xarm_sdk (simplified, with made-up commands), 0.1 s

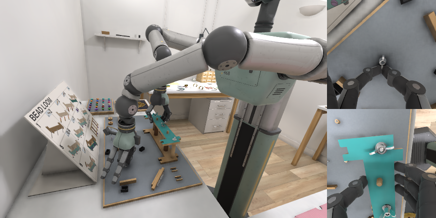R 406 -182 111, 0 1 -100, -100 8 0, 45, tips 0 -33 145, 23 30 146, 0 30 147, -23 30 147. L 605 -17 30, 0 0 -100, -75 -66 0, 0, tips 0 9 145, 23 -99 132, 0 -6 147, -23 -100 131. Camera 720 466 456, -43 -82 -37, -90 43 9
right.set_servo_cartesian([405.9, -182.3, 111.3, 179.8, 0.3, -94.5])
right.set_gripper_position(302)
right.move_thumb(0.0, -32.5, 145.1)
right.move_index(23.0, 29.9, 146.4)
right.move_middle(0.0, 29.9, 146.9)
right.move_ring(-23.0, 30.2, 146.7)
left.set_servo_cartesian([605.2, -16.8, 30.3, -179.8, 0.0, -48.5])
left.set_gripper_position(0)
left.move_thumb(0.0, 8.6, 145.0)
left.move_index(23.0, -99.0, 132.5)
left.move_middle(0.0, -5.6, 146.9)
left.move_ring(-23.0, -100.2, 131.4)

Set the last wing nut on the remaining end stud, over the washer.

right.set_servo_cartesian([406.1, -182.4, 110.0, 179.7, 0.3, -94.5])
right.set_gripper_position(275)
right.move_thumb(0.0, -29.7, 144.7)
right.move_index(23.0, 28.5, 146.1)
right.move_middle(0.0, 28.3, 146.8)
right.move_ring(-23.0, 28.5, 146.6)
left.set_servo_cartesian([605.4, -17.1, 28.6, -179.8, 0.1, -48.6])
left.move_thumb(0.0, 6.1, 143.8)
left.move_index(23.0, -99.0, 132.1)
left.move_middle(0.0, -1.2, 145.2)
left.move_ring(-23.0, -100.1, 131.6)
